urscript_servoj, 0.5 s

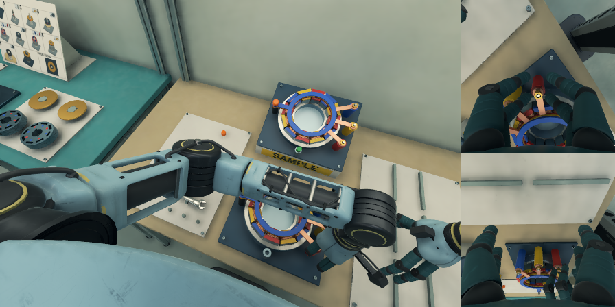R joints 81 86 -106 123 -92 60 36, 351 -291 987, 0 26 -97, -100 1 0, 112, tips 19 -66 132, 19 66 131, -19 66 131, -19 -66 131. L joints 53 -8 -85 88 55 -94 53, 282 -152 974, -6 -6 -100, -77 64 0, 22, tips 19 19 131, 19 -19 131, -19 -19 131, -19 19 131. Torso joints 842. Base. Camera 119 24 1529, 51 21 -83, 38 -93 0
servoj([1.4088, 1.4959, -1.8499, 2.1527, -1.6125, 1.0526, 0.6218]) # right
rq_move(0) # right
set_thumb([0.019, -0.066, 0.132]) # right
set_index([0.019, 0.066, 0.131]) # right
set_middle([-0.019, 0.066, 0.131]) # right
set_ring([-0.019, -0.066, 0.131]) # right
servoj([0.9193, -0.1474, -1.4883, 1.5422, 0.9674, -1.6423, 0.9263]) # left
rq_move(205) # left
set_thumb([0.019, 0.019, 0.131]) # left
set_index([0.019, -0.019, 0.131]) # left
set_middle([-0.019, -0.019, 0.131]) # left
set_ring([-0.019, 0.019, 0.131]) # left
set_torso([0.842])
set_base([0.000, 0.000, 0.0000])

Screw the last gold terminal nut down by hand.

servoj([1.4066, 1.4939, -1.8516, 2.1502, -1.6139, 1.0493, 0.6214]) # right
set_index([0.019, 0.066, 0.132]) # right
set_middle([-0.019, 0.066, 0.132]) # right
set_ring([-0.019, -0.067, 0.131]) # right
servoj([0.7430, -0.1685, -1.3608, 1.5479, 0.6741, -1.7419, 2.0252]) # left
set_ring([-0.019, 0.018, 0.130]) # left
set_torso([0.843])
set_base([0.000, 0.000, 0.0001])
